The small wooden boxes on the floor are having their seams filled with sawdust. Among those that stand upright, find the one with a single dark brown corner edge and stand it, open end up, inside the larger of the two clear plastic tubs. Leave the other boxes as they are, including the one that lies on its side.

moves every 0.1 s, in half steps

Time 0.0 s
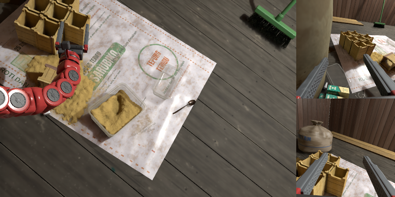C562 R484739432501507600600492500080e450710336 L343748434576529558565473429080e280711348

R500498500500500500496 L500498500
R493504503496502502500
R484518508490504503492
R470538517480510505500
R457558525469514509491
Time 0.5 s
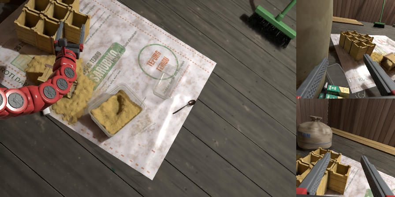C562 R481743435504514599600493497062e449709335 L343748434576529558565473429080e280711348

R447572532461518510500
R443580534457520512492
R445582533456520510500
R447584532454520511492
R451582537454520511500
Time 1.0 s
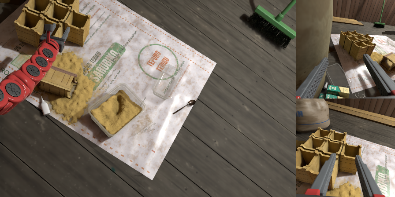C562 R469761443515544588599499484044e446707339 L342748434576529558565473429080e280711348

R456586537455520513496
R462576532461518510500
R471560527468514507500e519484589
R482538518478510504500e510486562
Re503494534
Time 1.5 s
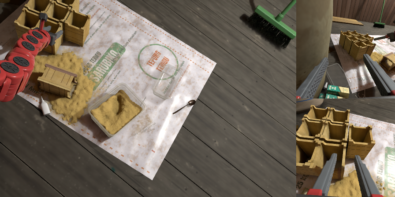C562 R463775449520565574596500473040e451703356 L343748434576529558565473429080e280711348

hold
hold
hold
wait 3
R501496502
hold
